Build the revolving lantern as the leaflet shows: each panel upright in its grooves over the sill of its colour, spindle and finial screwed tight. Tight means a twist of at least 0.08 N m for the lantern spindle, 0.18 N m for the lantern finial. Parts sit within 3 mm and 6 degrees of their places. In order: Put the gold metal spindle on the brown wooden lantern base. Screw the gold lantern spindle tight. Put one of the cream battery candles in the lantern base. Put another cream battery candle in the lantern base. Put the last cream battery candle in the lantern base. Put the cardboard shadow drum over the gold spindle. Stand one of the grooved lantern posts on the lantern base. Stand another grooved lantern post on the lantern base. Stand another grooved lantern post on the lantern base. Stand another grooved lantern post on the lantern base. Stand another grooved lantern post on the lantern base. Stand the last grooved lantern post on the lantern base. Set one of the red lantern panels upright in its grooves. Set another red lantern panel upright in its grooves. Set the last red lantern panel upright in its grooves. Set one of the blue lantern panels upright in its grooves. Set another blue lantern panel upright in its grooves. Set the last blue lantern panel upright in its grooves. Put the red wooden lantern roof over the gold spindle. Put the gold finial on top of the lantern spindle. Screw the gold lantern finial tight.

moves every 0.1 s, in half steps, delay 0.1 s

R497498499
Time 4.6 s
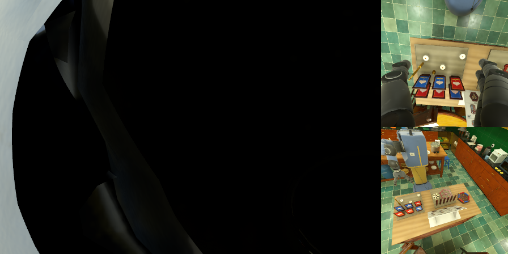C526 R495595373499600500440499580152t500408677i515590678m485590678e507500266

R497494499
R496486500e502494499
R497476502e502484499
R497468502e502474499
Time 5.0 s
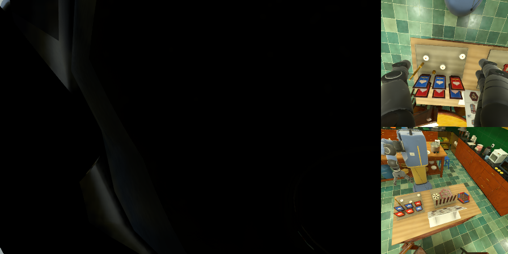C526 R495594373499600500440499580152t500408677i515590678m485590678e507499266

R496460500e502468496
R497450499e501460497
R497444499e500458496
R497450502e501460497
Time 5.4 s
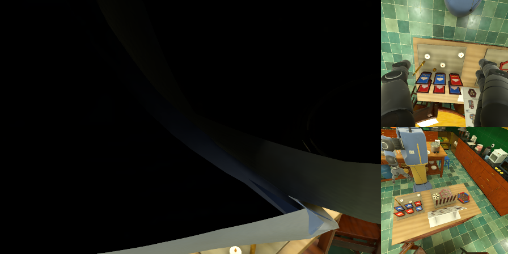C526 R495585373499600500440499580152t500408677i515590678m485590678e507491266

R497456502e502464499
R496458500e503466498
R497456499e502464496
R497452499e501460497
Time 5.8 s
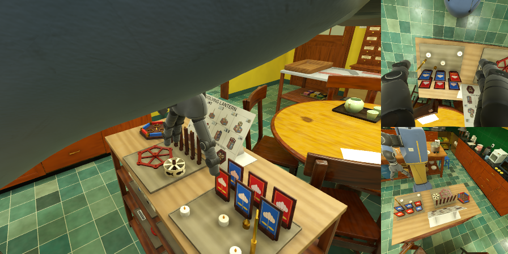C526 R495575373499600500440499580152t500408677i515590678m485590678e507482266

R496456500e501462497
R496458500e503466498
R497456502e503464498
R497454502e501460497
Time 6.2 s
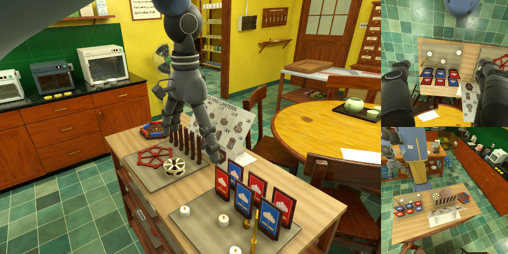C526 R495566373499600500440499580152t500408677i515590678m485590678e507473266

R496456500e501462497
R496456500e502464496
R497454499e502464496
R497456499e502464496
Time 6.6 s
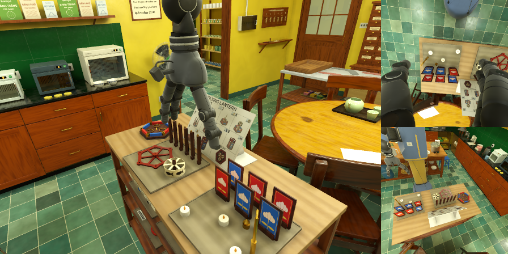C526 R495558373499600500440499580152t500408677i515590678m485590678e507464266

R496454500e502462496
R497452502e502460499
R497454502e502462499
R496456500e502464496
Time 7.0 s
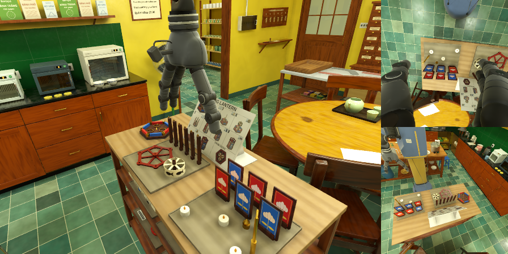C526 R495548373499600500440499580152t500408677i515590678m485590678e507455266

R496458500e502464496
R496456500e502462496
R496458500e503464498
R496464500e505466497
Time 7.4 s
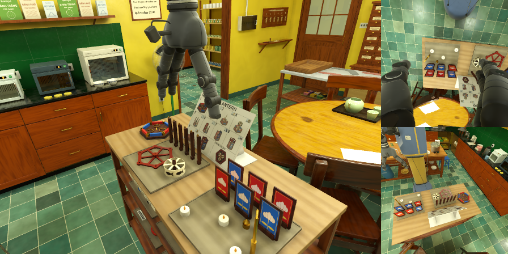C526 R495539373499600500440499580152t500408677i515590678m485590678e507446266

R496476500e503478498
hold
R497496499
hold
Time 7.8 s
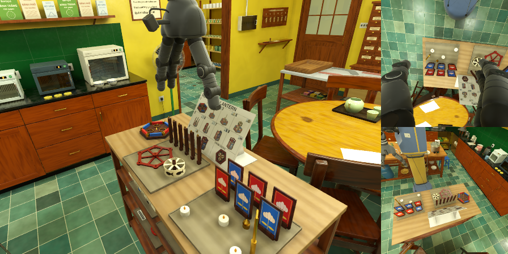C526 R495536373499600500440499580152t500408677i515590678m485590678e507440266

hold
hold
hold
B501505500
B502513500
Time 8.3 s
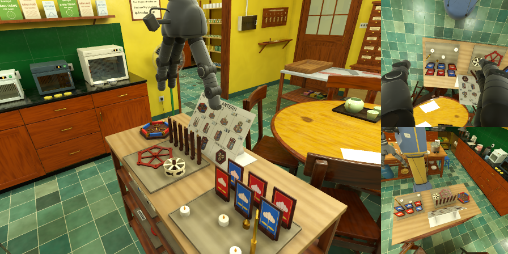C526 R495535373499600500440499580152t500408677i515590678m485590678e507440266

R494496506 B503522500
B504530500
B506539500
B507546501
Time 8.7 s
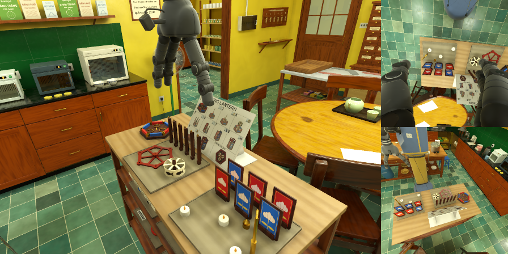C526 R492535379499600501440499580152t500408677i515590678m485590678e503440275

B507552501
B508558500
B509563500
B510567501
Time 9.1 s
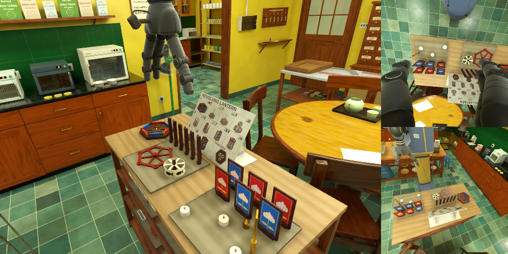C526 R480535401499600500440499580152t500408677i515590678m485590678e492440294

B510570501
B510571501
B510571501
B510569501
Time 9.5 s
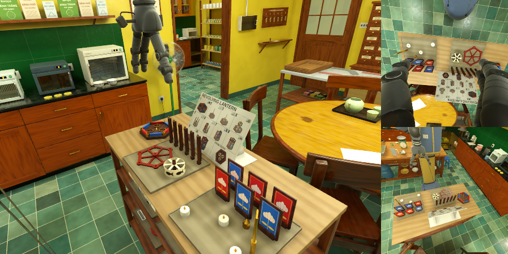C526 R466535427499600500440499580152t500408677i515590678m485590678e478440320

B510567500
B510564500
B509560501
B508555501
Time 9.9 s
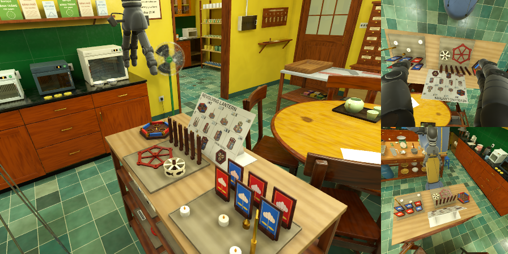C526 R452535452499600500440499580152t500408677i515590678m485590678e464440345

B507548501
B506541500
B505533500
B503525500
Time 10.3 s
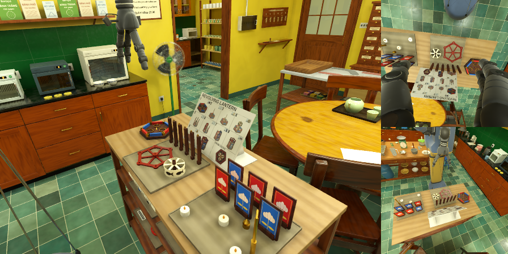C526 R441535472499600500439499580152t500408677i515590678m485590678e454440364

B502516500
hold
hold
hold
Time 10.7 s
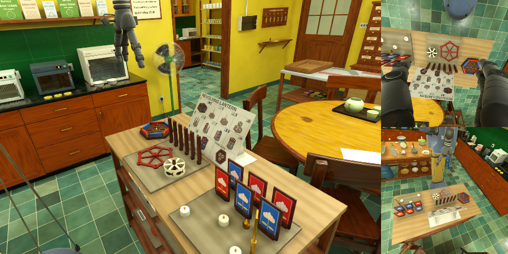C526 R438535478499600500439499580152t500408677i515590678m485590678e451440370

hold
hold
hold
hold
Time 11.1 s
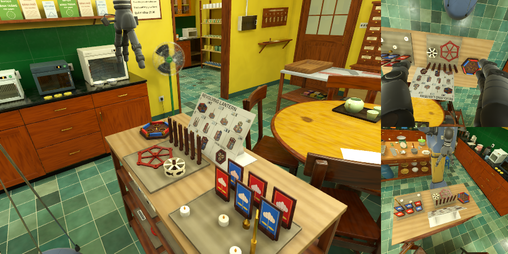C526 R438535477499600501439499580152t500408677i515590678m485590678e451440371

hold
hold
hold
hold
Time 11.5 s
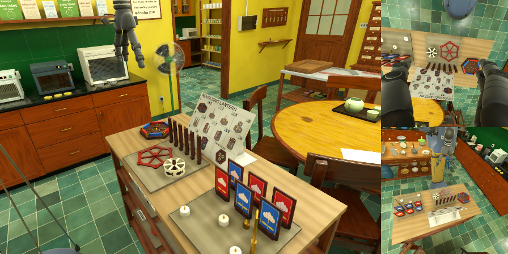C526 R438535478499600500439499580152t500408677i515590678m485590678e451440371

R509506487500494500500t500501500i500499500m500499500e495494484
R521518470500486500500t500505502i500496501m500496501e487484465
R538530448500476500500t500505500i500495500m500495500e478474447
R553540431499470498500t500508500i500492500m500492500e474470441
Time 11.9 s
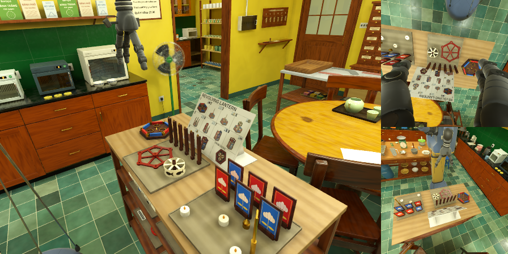C526 R441537475499600500436499577152t500410677i515589678m485589678e449438367

R565546419497464499500t500503500i500499500m500499500e484494437
R568550417497462499500t500507502i500494502m500494502e497526436
R568554417497462499500t500503499i500495499m500495499e503542430
R570554416499462498500t500508499i500490499m500490499e501544431
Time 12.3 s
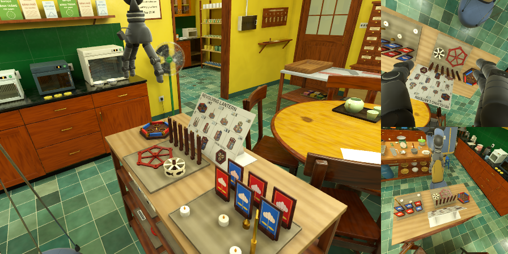C526 R454548459498600499418499558145t500416678i515584679m485584679e446436354

R567552415497462499500t500507498i500492498m500492498e500544436
R567552415497462499500t500508499i500490499m500490499e498540444
R566552418497460499500t500506500i500489500m500489500
R568550417497460499500t500506500i500492500m500492500
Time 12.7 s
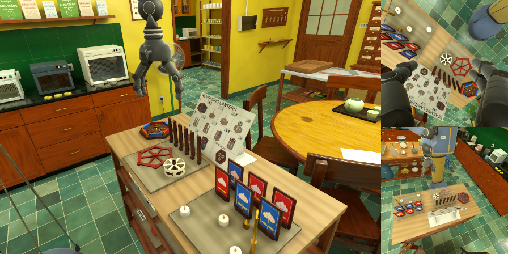C526 R470560440498600498405499532122t500426677i515571678m485571678e445445341

R569552414497462499500t500507500i500495500m500495500e497542454
R569552414497462499500t500508500i500492500m500492500e495536458
R568552417497462499500t500508500i500489500m500489500
R568552417497462499500t500508500i500488500m500488500e500558460
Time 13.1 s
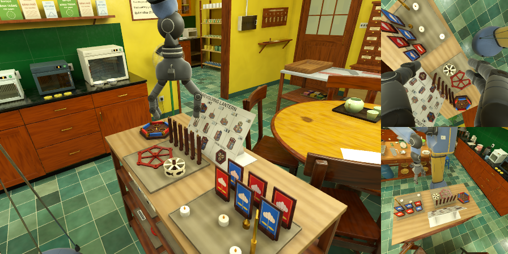C526 R485572422498600497400498503105t500434677i515562678m485562678e444453331

R570552416497462499500t500508500i500489500m500489500e501562461
R570552413497462499500t500507500e500544474
R569550414497462499500t500507500i500495500m500495500e500528486
R568550417497462499500t500508500i500492500m500492500e501528487
